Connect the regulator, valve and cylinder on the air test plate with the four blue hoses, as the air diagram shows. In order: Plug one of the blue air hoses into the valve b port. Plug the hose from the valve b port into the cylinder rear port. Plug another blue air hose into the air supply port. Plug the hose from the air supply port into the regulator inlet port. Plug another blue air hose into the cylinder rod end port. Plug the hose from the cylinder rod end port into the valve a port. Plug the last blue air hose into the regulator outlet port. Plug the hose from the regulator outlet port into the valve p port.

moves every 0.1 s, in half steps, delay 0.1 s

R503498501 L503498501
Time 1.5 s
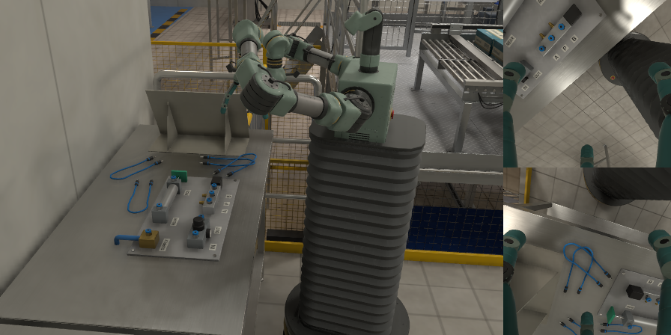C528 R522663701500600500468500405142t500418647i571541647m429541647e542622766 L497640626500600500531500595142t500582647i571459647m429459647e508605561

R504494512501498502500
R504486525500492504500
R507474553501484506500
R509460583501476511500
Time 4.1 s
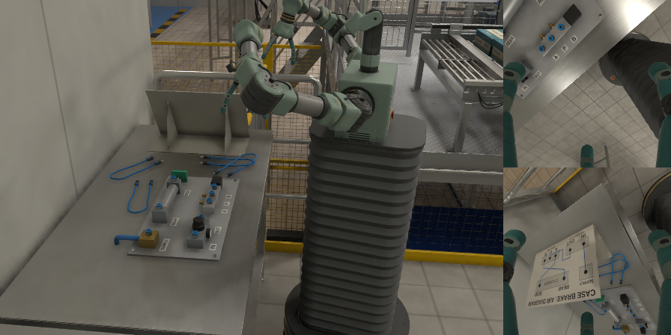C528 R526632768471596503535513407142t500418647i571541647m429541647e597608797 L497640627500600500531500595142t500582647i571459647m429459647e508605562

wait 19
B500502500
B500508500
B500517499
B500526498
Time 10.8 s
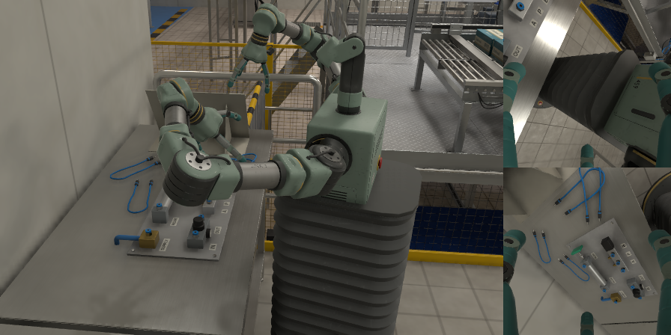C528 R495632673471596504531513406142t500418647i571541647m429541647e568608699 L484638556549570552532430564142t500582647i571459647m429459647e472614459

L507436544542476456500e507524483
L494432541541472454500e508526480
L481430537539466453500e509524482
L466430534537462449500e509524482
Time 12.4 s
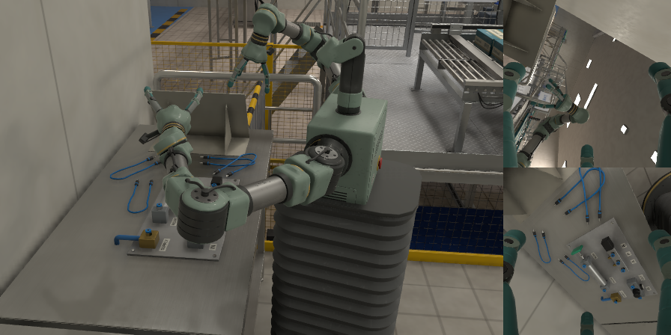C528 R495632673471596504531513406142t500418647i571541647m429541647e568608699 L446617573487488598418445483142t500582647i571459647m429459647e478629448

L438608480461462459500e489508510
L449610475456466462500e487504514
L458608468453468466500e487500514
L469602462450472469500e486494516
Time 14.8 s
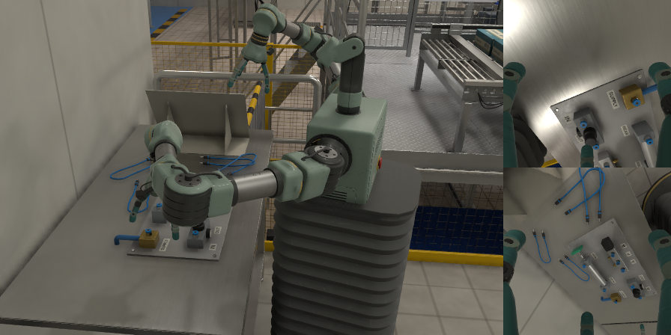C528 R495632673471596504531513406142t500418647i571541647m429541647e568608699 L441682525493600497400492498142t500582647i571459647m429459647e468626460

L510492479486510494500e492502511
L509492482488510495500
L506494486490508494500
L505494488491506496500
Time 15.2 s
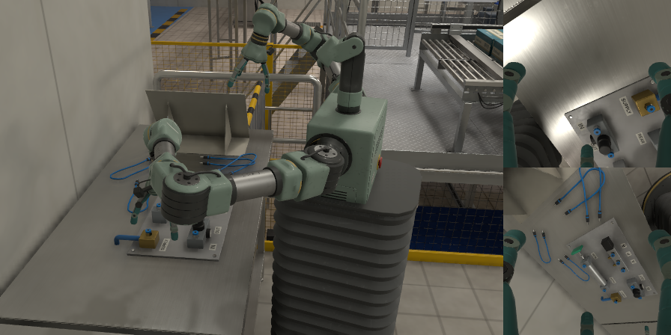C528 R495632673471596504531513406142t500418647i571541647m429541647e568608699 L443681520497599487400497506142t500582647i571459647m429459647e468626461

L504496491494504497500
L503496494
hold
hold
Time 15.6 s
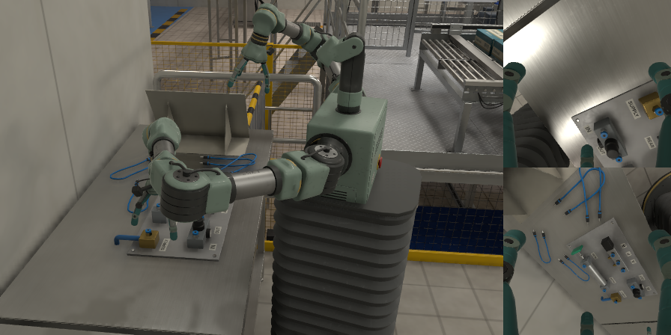C528 R495632673471596504531513406142t500418647i571541647m429541647e568608699 L443680518498599483400500509142t500582647i571459647m429459647e467625462

hold
hold
hold
L504496498
hold
hold
L504496498
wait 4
R503500496
R504502495497498499500
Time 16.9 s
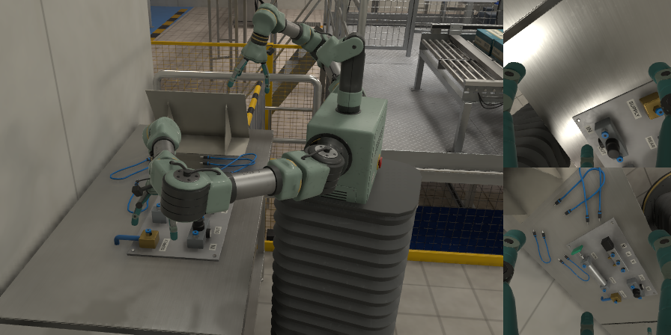C528 R495632673471596504531513406142t500418647i571541647m429541647e568608699 L443680518499599483400500509142t500582647i571459647m429459647e468625461

R504504491496496497500
R505506488494496497500
R506510486492494497500
R509512482491494496500e500504500
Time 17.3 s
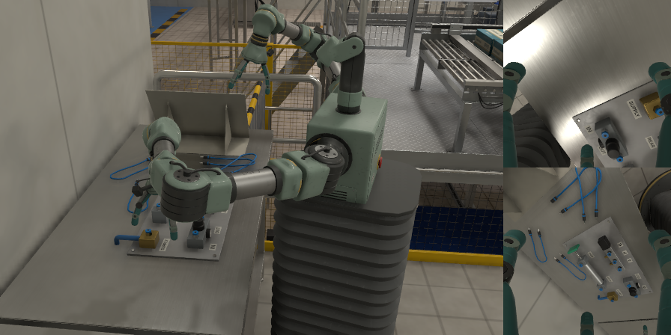C528 R496633672472596501533510406142t500418647i571541647m429541647e568609699 L443680518499599483400500509142t500582647i571459647m429459647e468625461

R510514479488492495500e502500499
R511514474486490494500e500502500
R512516471483490493500e499508503
R515518468483488493500e499508503
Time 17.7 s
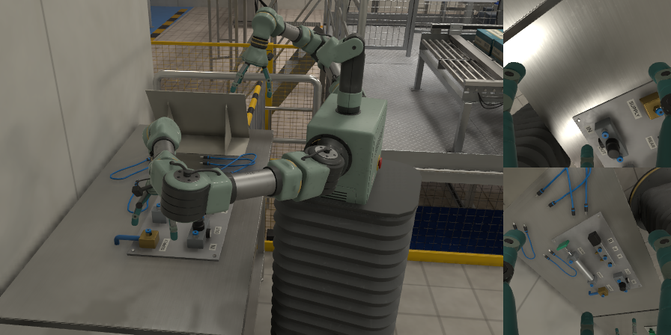C528 R497636668476597492538502408142t500418647i571541647m429541647e569609699 L443680518499599483400500509142t500582647i571459647m429459647e468625461

R515520463480488492500e499508503
R515518460478488491500e499510503
R516518458473488491500e499512503
R519516454470488491500e502512504
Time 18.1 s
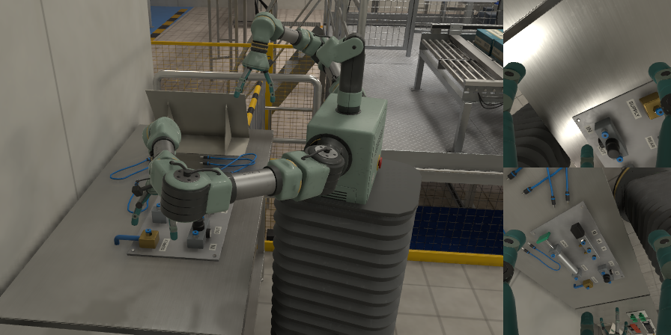C528 R499640662481596480544491411142t500418647i571541647m429541647e569611700 L443680518499599483400500509142t500582647i571459647m429459647e468625461

R522514450469490492500e502512504
R522510448466490491500e502512504
R523508445463490490500e502514504
R522502443460492489500e502514504
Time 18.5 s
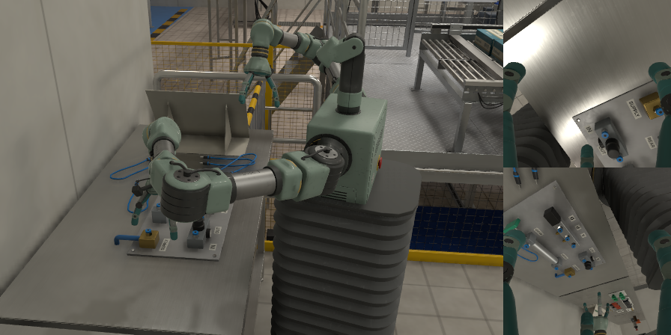C528 R502642653488592462549472417142t500418647i571541647m429541647e571613701 L443680518499599483400500509142t500582647i571459647m429459647e468625461

R524498442458494488500e505516504
R521492442456496489500e505516504
R521486442453498488500e505516504
R518478443451500487500e505516504
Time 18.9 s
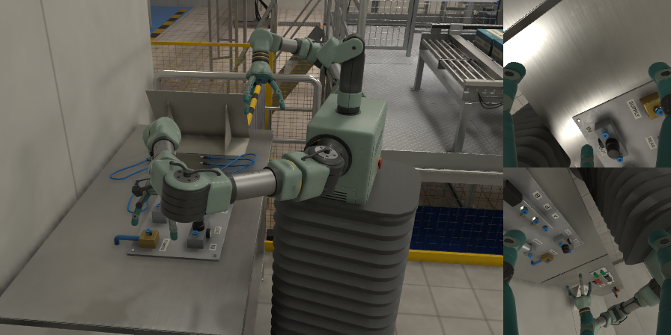C528 R506642642496580439549449430142t500418647i571541647m429541647e572616701 L443680518499599483400500509142t500582647i571459647m429459647e468625461

R515472447447504485500e507518505
R511466452446508483500e507520505
R505460457444510484500e509516504
R499454462443514482500e509518504
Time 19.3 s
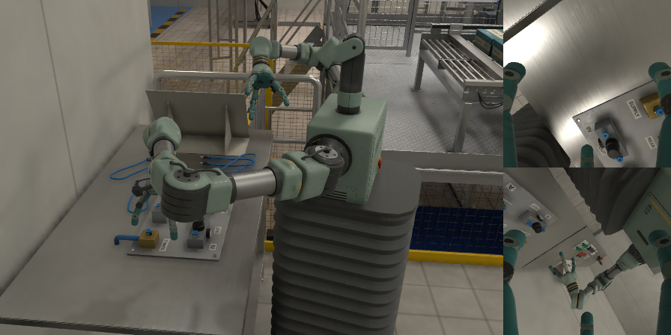C528 R509638632501557418542425449142t500418647i571541647m429541647e574619702 L443680518499599483400500509142t500582647i571459647m429459647e468625461

R491450471442518480500e511516503
R484448479442520476500e509520504
R477448490441524474500e511518503
R466450500442526471500e509522504
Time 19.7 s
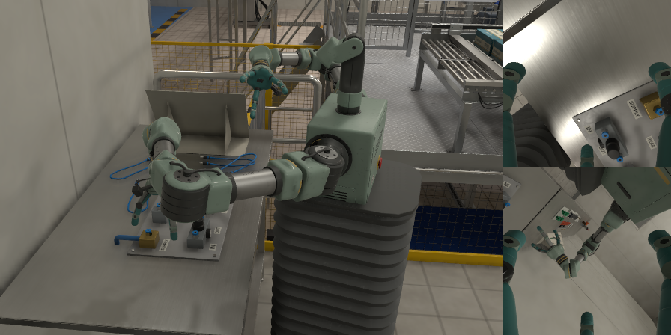C528 R507627625496521402526406479142t500418647i571541647m429541647e576621703 L443680518499599483400500509142t500582647i571459647m429459647e468625461

R459454512443530469500e511520503
R451460523443532464500e511520503
R444468536444536462500e515520503
R439480547445538459500e510520502
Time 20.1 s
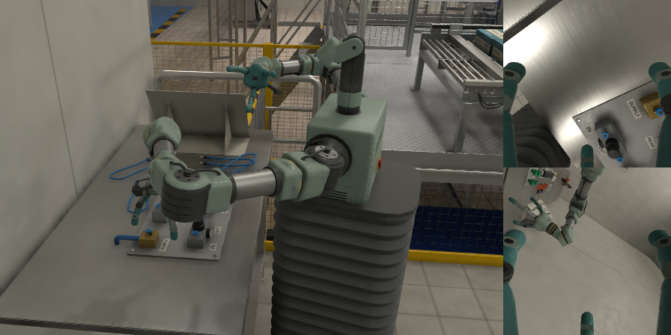C528 R498618628478489403505401510142t500418647i571541647m429541647e579625704 L443680518499599483400500509142t500582647i571459647m429459647e468625461

R435494556445538454500e513522502
R434510564446538452500e510518502
R434528573448538448500e514518502
R437544578451538444500e519516501
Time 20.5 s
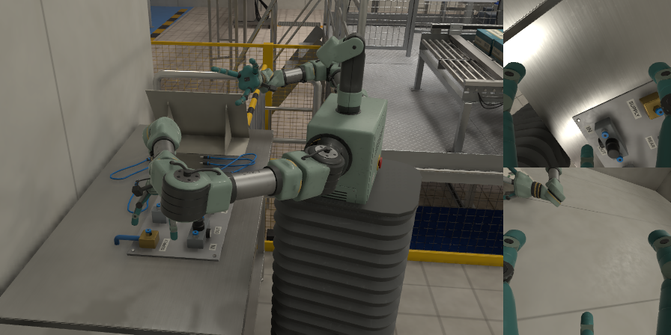C528 R487617637455470416486409540142t500418647i571541647m429541647e582628704 L443680518499599483400500509142t500582647i571459647m429459647e468625461

R440562581451538440500e516518501
R448578579452536437500e513518500
R456596577453534436500e516516501
R466610569456532433500e513514500
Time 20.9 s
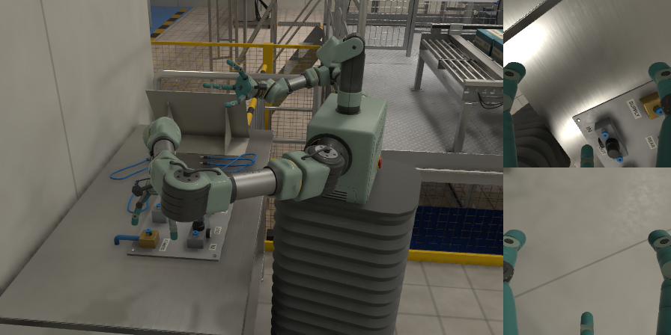C528 R473630654423471443469439573142t500418647i571541647m429541647e585631704 L443680518499599483400500509142t500582647i571459647m429459647e468625461

R474622563460530431500
R484630551463526429500
R490636537468522426500
R497628520477514426500
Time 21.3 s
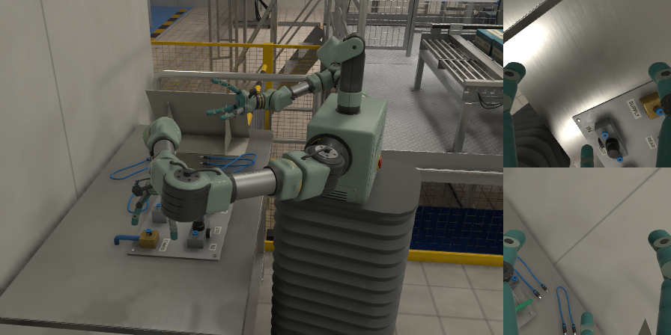C528 R468653666407496462465474590142t500418647i571541647m429541647e588634704 L443680518499599483400500509142t500582647i571459647m429459647e468625461

R499612503486506430500
R501588493497500438500e467494501
R500566487505494445500e462496501
R500548482511490452500e460496501
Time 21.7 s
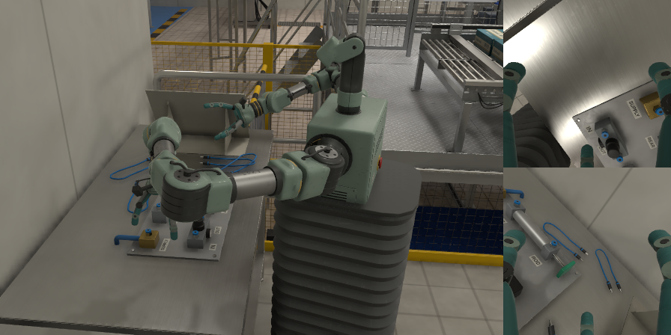C528 R468672667410527465463496593142t500418647i571541647m429541647e585634704 L443680518499599483400500509142t500582647i571459647m429459647e468625461

R501534479514486457500e450492499
R501524481516486462500e454492499
R502516483517484464500e449494497
R506512486518484466500e451492496
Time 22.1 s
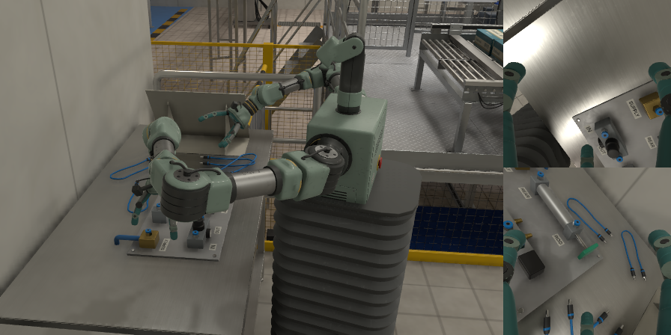C528 R468681664426556462454500589142t500418647i571541647m429541647e579633704 L443680518499599483400500509142t500582647i571459647m429459647e468625461

R508506489519484467500e453490495
R511502490518486470500e452490494
R512500492518486470500e452496494
R512496494517486473500e456496494
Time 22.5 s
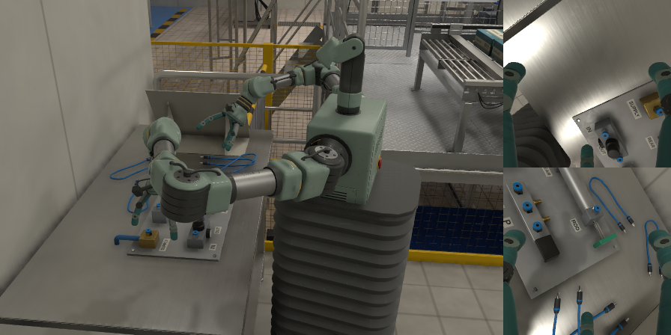C528 R469684662443573463446501584142t500418647i571541647m429541647e571632704 L443680518499599483400500509142t500582647i571459647m429459647e468625461

R513492495518486475500e458492493
R516492496518486477500e460494492
R517488498518486477500e460498492
R515486499516486478500e462500493
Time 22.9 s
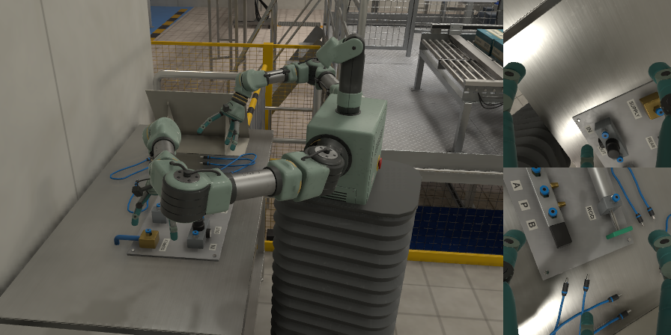C528 R472683661456584467440501580142t500418647i571541647m429541647e565631703 L443680518499599483400500509142t500582647i571459647m429459647e468625461

R516486501515486481500e461498491
R514486502514486484500e466494491
R515486503514486484500e469500492
R513482502515488485500e469500492
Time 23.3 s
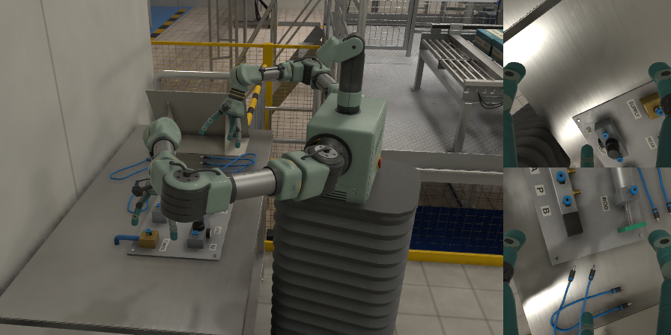C528 R475682662471592472432501574142t500418647i571541647m429541647e559630701 L443680518499599483400500509142t500582647i571459647m429459647e468625461

R511482503513488486500e468498490
R509484504512490489500e470498491
R509484504511490490500e473500491
R509482504512490492500e476500492
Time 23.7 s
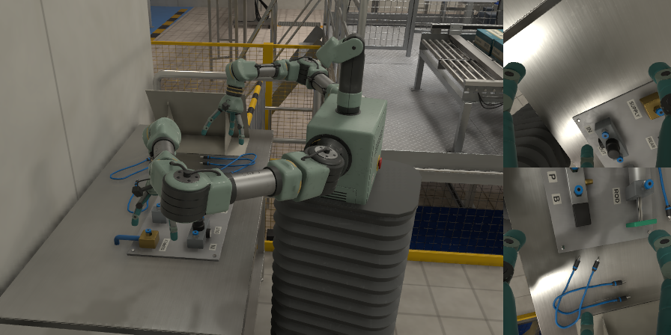C528 R477679663481596478427501569142t500418647i571541647m429541647e555630700 L444680518499599483400500509142t500582647i571459647m429459647e468625461

R507484505510490493500e478496491
R507486505510492493500e480498492
R505488506508494494500e480498492
R506486503506494495500e484502495
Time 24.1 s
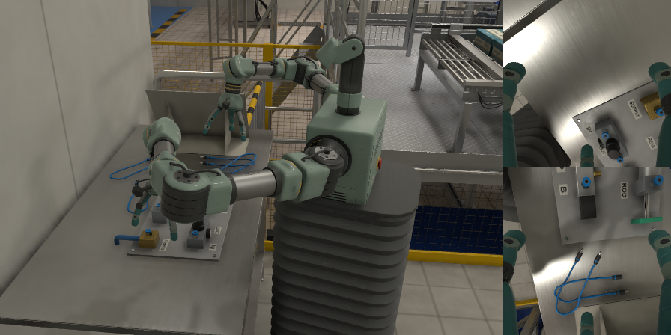C528 R478677664486598483424501564142t500418647i571541647m429541647e552629699 L444680518499599483400500509142t500582647i571459647m429459647e468625461

R504490503505494497500
R504492500505496497500
R503494501
R503494501502498499500
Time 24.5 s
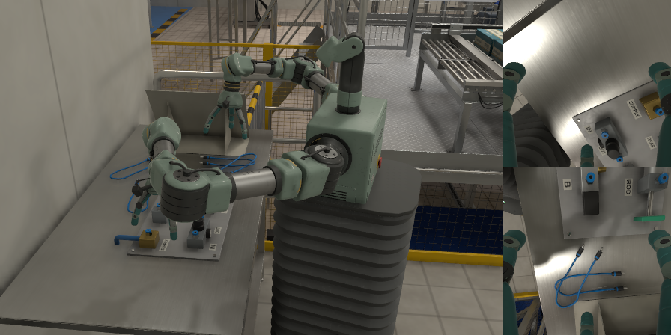C528 R478675665489598486422500562142t500418647i571541647m429541647e550629698 L443680518499599483400500509142t500582647i571459647m429459647e468625461

hold
hold
hold
R498510505t500508500i493496500m507496500
R493524513t500512500i490494500m510494500
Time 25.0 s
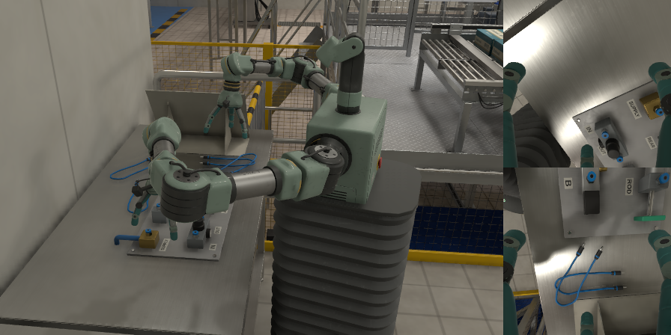C528 R478675665489598486421500561142t500418647i571541647m429541647e550629698 L443680518499599483400500509142t500582647i571459647m429459647e468625461

R484550522t500511500i490494500m510494500
R476570533t500509499i491495499m509495499
R468594542t500506500i491495500m509495500
R462608549t500505500i490495500m510495500
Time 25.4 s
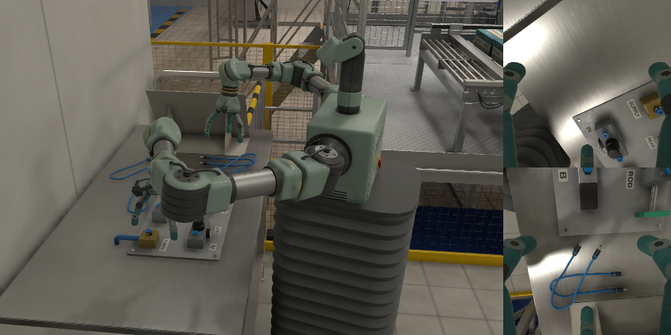C528 R476681668489598486421500561124t500430647i560535647m440535647e548633698 L443680518499599483400500509142t500582647i571459647m429459647e468625461

R465614545503500501500t500505500i490494500m510494500e472574485
R472610537t500507500i490494500m510494500e476574483
R482598525t500508500i490494500m510494500e481562485
R489580514t500508500i490494499m510494499e486550487
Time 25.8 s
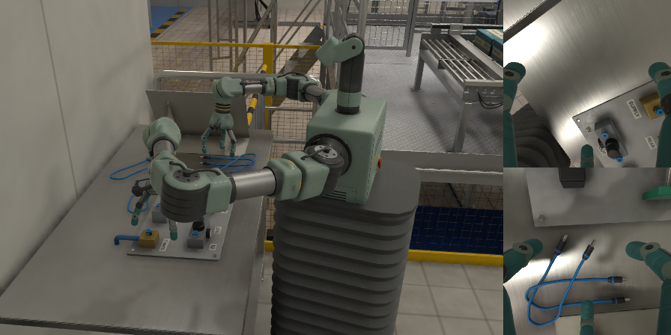C528 R469703677490599486421500561099t500438647i548528647m452528647e545645696 L443680518499599483400500509142t500582647i571459647m429459647e468625461

R497558506t500508500i490494495m510494495
R501538502t500508500i490494491m510494491
R502518499t500509500i488493487m512493487
Rt500511496i490494490m510494490
